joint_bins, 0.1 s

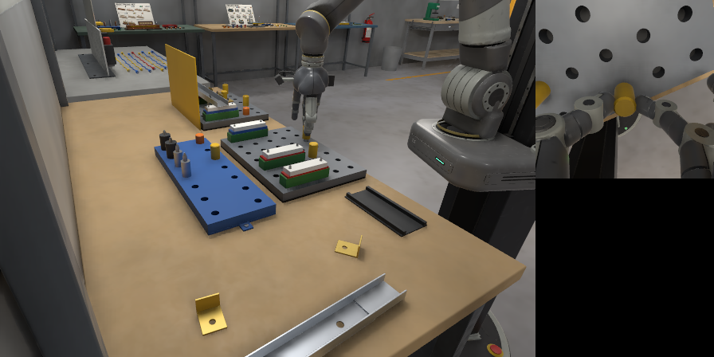R joints -8 11 -34 125 -8 53 52, 432 -177 937, -1 -3 -100, -11 -99 3, 18, tips 0 -22 175, 30 94 176, 0 20 177, -30 105 172. Torso joints 699. Base. Camera 677 758 1282, -12 -87 -48, -99 12 3

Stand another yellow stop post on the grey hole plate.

129 130 129 129 131 125 127 6 128 128 128 128 128 128 128 128 128 128 128 128 128 128 128 128
